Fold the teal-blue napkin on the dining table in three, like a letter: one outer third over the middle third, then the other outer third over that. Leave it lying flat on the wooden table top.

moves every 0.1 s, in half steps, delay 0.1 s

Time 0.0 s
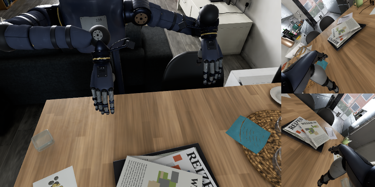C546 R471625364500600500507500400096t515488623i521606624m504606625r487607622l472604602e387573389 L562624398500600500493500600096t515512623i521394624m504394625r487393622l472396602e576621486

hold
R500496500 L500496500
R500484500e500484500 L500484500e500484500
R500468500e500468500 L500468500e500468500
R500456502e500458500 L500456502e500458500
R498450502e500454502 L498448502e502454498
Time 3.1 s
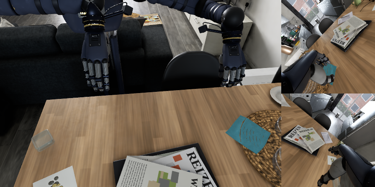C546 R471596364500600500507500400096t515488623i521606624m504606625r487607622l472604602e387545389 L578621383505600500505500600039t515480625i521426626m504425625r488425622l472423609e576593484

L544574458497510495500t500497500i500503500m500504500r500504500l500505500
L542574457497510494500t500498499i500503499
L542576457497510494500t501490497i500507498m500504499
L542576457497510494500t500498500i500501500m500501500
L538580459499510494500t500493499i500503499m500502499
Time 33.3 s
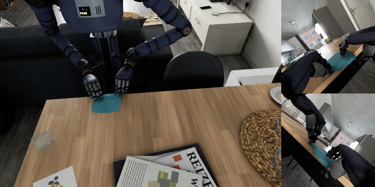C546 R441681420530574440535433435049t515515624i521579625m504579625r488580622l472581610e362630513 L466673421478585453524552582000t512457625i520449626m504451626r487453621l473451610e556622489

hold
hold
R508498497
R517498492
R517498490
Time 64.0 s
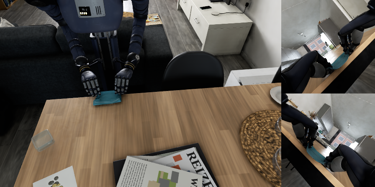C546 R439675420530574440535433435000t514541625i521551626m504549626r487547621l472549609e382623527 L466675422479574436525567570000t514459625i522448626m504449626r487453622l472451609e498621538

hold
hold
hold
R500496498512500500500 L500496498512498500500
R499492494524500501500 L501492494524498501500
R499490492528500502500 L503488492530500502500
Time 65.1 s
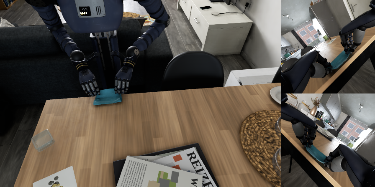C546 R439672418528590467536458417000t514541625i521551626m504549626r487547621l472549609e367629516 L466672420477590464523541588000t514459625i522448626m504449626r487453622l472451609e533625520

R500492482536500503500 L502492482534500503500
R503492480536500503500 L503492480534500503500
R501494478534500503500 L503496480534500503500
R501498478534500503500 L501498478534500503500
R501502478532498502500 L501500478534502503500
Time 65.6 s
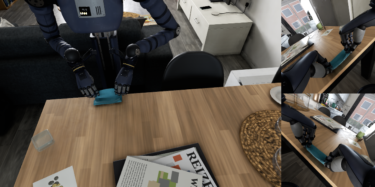C546 R439670414526596498536489408000t514541625i521551626m504549626r487547621l472549609e367639498 L467670417474596495522511597000t514459625i522448626m504449626r487453622l472451609e544630498

R501504478532498502500e505522420 L501502478532502502500
R501504478530500502500e495516417 L501504480530500502500
R501506480528500502500e502510430 L500506482528500502500
R500506484524500501500 L502506486522500501500
R502506488518500502500 L501506490518500500500
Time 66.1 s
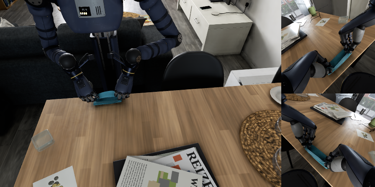C546 R440671409524593527537517409000t514541625i521551626m504549626r487547621l472549609e369644478 L467671412472593524522483596000t514459625i522448626m504449626r487453622l472451609e543633481

R501502496510500501500 L501502494510500501500
hold
hold
R500500500
hold
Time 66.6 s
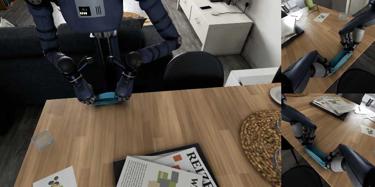C546 R440671408524591535537525410000t514541625i521551626m504549626r487547621l472549609e371645473 L467671411472591531523475594000t514459625i522448626m504449626r487453622l472451609e542634476

hold
hold
hold
hold
hold
hold
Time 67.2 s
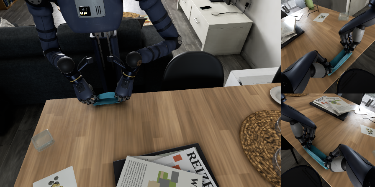C546 R440671408524591535537525410000t514541625i521551626m504549626r487547621l472549609e371645473 L467671411472591531523475594000t514459625i522448626m504449626r487453622l472451609e542634476

hold
hold
hold
hold
hold
hold
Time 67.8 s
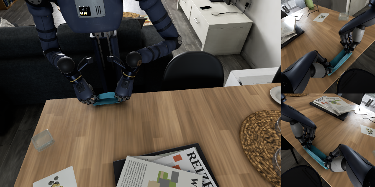C546 R440671408524591535537525410000t514541625i521551626m504549626r487547621l472549609e371645473 L467671411472591531523475594000t514459625i522448626m504449626r487453622l472451609e542634476

hold
hold
hold
hold
hold
hold
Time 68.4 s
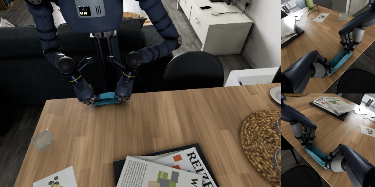C546 R440671408524591535537525410000t514541625i521551626m504549626r487547621l472549609e371645473 L467671411472591531523475594000t514459625i522448626m504449626r487453622l472451609e542634476

hold
hold
hold
hold
hold
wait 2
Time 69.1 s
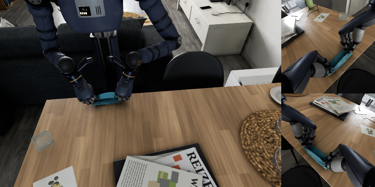C546 R440671408524591535537525410000t514541625i521551626m504549626r487547621l472549609e371645473 L467671411472591531523475594000t514459625i522448626m504449626r487453622l472451609e542634476

hold
hold
hold
hold
hold
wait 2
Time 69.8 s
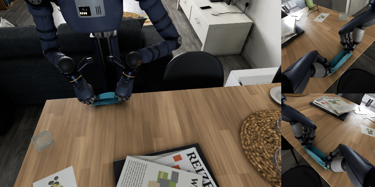C546 R440671408524591535537525410000t514541625i521551626m504549626r487547621l472549609e371645473 L467671411472591531523475594000t514459625i522448626m504449626r487453622l472451609e542634476

hold
hold
hold
hold
hold
hold
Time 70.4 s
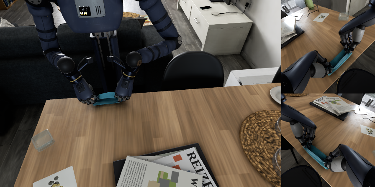C546 R440671408524591535537525410000t514541625i521551626m504549626r487547621l472549609e371645473 L467671411472591531523475594000t514459625i522448626m504449626r487453622l472451609e542634476

hold
hold
hold
hold
hold
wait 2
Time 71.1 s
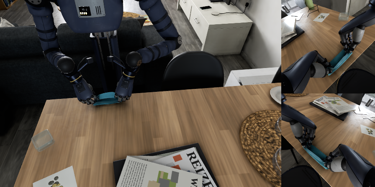C546 R440671408524591535537525410000t514541625i521551626m504549626r487547621l472549609e371645473 L467671411472591531523475594000t514459625i522448626m504449626r487453622l472451609e542634476

hold
hold
hold
hold
hold
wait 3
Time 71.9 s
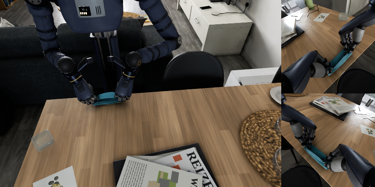C546 R440671408524591535537525410000t514541625i521551626m504549626r487547621l472549609e371645473 L467671411472591531523475594000t514459625i522448626m504449626r487453622l472451609e542634476

hold
hold
hold
hold
hold
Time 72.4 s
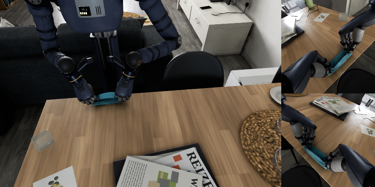C546 R440671408524591535537525410000t514541625i521551626m504549626r487547621l472549609e371645473 L467671411472591531523475594000t514459625i522448626m504449626r487453622l472451609e542634476

hold
hold
hold
hold
hold
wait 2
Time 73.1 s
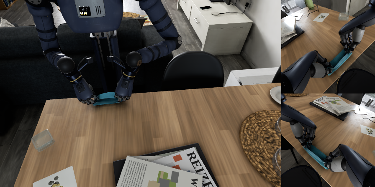C546 R440671408524591535537525410000t514541625i521551626m504549626r487547621l472549609e371645473 L467671411472591531523475594000t514459625i522448626m504449626r487453622l472451609e542634476

R498500498510500501500e491500475 L503500496510500499500
R497500494516500502500e482498455 L505500495516500500500
R497500490500500500500t502509497i500495498m500499498r500503501l500503500 L501498492500500500500t501491497i499505498m501501499r500497500l500497500
R501500492478500499500t501503499i500499499m500502499r500505501l500505500 L499500494478500499500t501496498i499502499m500499499r500495500l500495500
R504498501466500497500t501491500i500512501m500512500r500511500l499514501 L498498500466500497500t501509499i499491499m500490499r500488500l499484501
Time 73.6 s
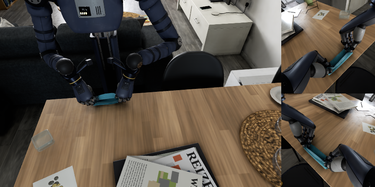C546 R439671407523589540537530412000t514542625i521551626m504549626r487547621l472549609e368645468 L468671410471589536523469592000t514459625i522448626m504449626r487453622l472451609e542634474

R504496503464500497500t500497499i499502499m500504499r500505500l500505500 L498496500464500497500t501503499i499498499m500497500r500494500l500495500
R503498496464500497500t500489500i499509499m500510500r500508499l500508499 L497498495464500497500t501511499i500490499m500491500r500491500l500494499
R503500492464500497500t500497500i500502499m500502500r500504500l501502499 L497500494464500497500t500504500i500496500m500497500r500495500l501497499
R503500492466500497500t500490500i500510500m500509500r500510500l500510500 L497500494466500497500t500510500i500490500m500491500r500490500l500492500
R501498494468500498500i500507500r500509500l500508500 L499500494468500498500l500491500
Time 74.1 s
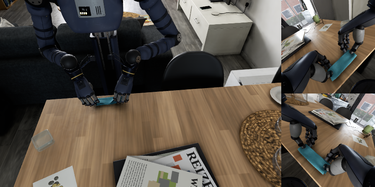C546 R440671404525596507537497407012t515533624i521561625m504561625r487559621l472562609e364643480 L467671407474597504522502597013t515467624i521439625m504439625r487440622l472439609e543633486

R501500494472500498500 L499500492472500498500r500495500l500494500
R501502492478500499500 L499500492478500499500i500499500
R501502490488500498500 L501502490488500500500
R502502488 L502502488
R501500490498502500500 L501502492
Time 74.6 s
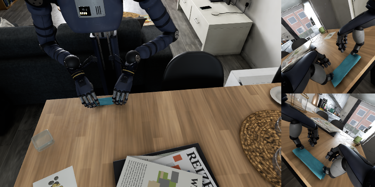C546 R441671402527595486537476410026t515526624i521567625m504567625r487568621l472570609e362641487 L467671404476595482523524594026t515474624i521433625m504433625r487432622l472431609e541633494

L500502498500500500500
R500500502
hold
hold
hold
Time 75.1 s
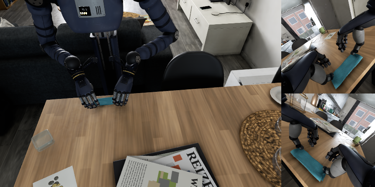C546 R441671400527595484536475410026t515526624i521567625m504567625r487568621l472570609e363641487 L467671403476595482523524594026t515474624i521433625m504433625r487432622l472431609e541633494

R500502502502500500500 L500500502
R499504504 L499502504
R499508504 L499508504
R499512504500498498500 L500512502
R500512502 L498512502
